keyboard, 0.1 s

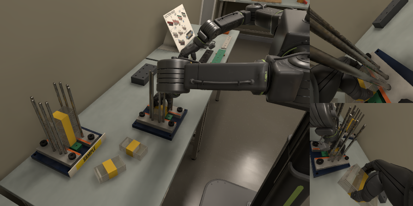R 160 489 942, 0 100 0, -100 0 -7, 44, tips 13 10 104, 20 66 105, 5 66 106, -9 36 47, -18 35 43. L 34 626 779, -6 100 -5, 90 3 -43, 44, tips 14 -7 104, 20 -62 106, 5 -63 105, -9 -36 46, -18 -35 43. Base. Camera 691, 0 61 79, 100 -1 0

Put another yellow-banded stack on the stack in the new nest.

R> x15 L> f1 x15
